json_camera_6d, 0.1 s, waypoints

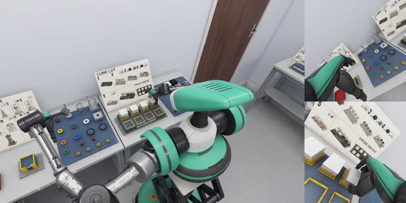R 7 -6 1298, -5 68 73, -52 -65 56, 33, tips 15 14 124, 15 80 125, 7 45 62, -10 41 56, -22 42 51. L -449 128 787, -6 69 72, 50 64 -58, 96, tips 15 12 123, 21 -106 124, 4 -106 125, -13 -107 122, -28 -104 102. Base. Camera 1017, 6 -69 -72
{"right": {"position": [0.007, -0.006, 1.298], "rotation": [-0.855, 0.350, -0.383, -0.516, -0.648, 0.561], "gripper": 0.033, "thumb": [0.015, 0.014, 0.124], "index": [0.015, 0.080, 0.125], "middle": [0.007, 0.045, 0.062], "ring": [-0.010, 0.041, 0.056], "little": [-0.022, 0.042, 0.051]}, "left": {"position": [-0.449, 0.128, 0.787], "rotation": [0.863, -0.327, 0.386, 0.502, 0.643, -0.579], "gripper": 0.096, "thumb": [0.015, 0.012, 0.123], "index": [0.021, -0.106, 0.124], "middle": [0.004, -0.106, 0.125], "ring": [-0.013, -0.107, 0.122], "little": [-0.028, -0.104, 0.102]}, "base": [0.000, 0.000, 0.000]}

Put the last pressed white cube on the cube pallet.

{"right": {"position": [0.007, -0.006, 1.297], "rotation": [-0.850, 0.350, -0.394, -0.523, -0.646, 0.556], "gripper": 0.039, "thumb": [0.015, 0.009, 0.124], "index": [0.015, 0.084, 0.125], "middle": [0.007, 0.044, 0.068], "ring": [-0.010, 0.040, 0.061], "little": [-0.021, 0.040, 0.056]}, "left": {"position": [-0.449, 0.128, 0.786], "rotation": [0.860, -0.332, 0.388, 0.507, 0.645, -0.571], "gripper": 0.096, "thumb": [0.015, 0.012, 0.123], "index": [0.021, -0.106, 0.124], "middle": [0.004, -0.106, 0.125], "ring": [-0.013, -0.107, 0.122], "little": [-0.028, -0.104, 0.102]}, "base": [0.000, 0.001, 0.000]}
